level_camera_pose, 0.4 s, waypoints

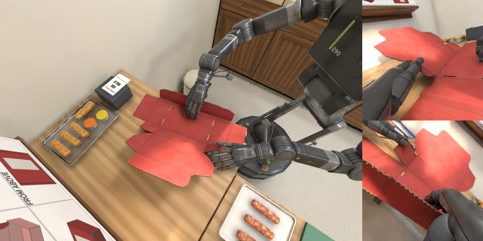R 72 674 421, -10 97 -21, -37 -23 -90, 85, tips 15 -3 124, 21 97 125, 4 97 125, -12 98 121, -28 98 106. L 171 693 227, -54 80 25, 82 44 38, 30, tips 57 -103 74, 26 -143 97, 4 -153 102, -18 -145 98, -40 -123 85. Base. Camera 1539, -1 88 48, 100 1 0
R518668355490597479463477410085t500500500i500500500m500500500r500500500l500500500 L543673307446580525582544538030t500500500i500500500m500500500r500500500l500500500 B500500500

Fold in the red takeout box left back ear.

R519672356493598484462482409085m499501502r500499500l500499501 L543674306448581527584544532029t499500500i501500500
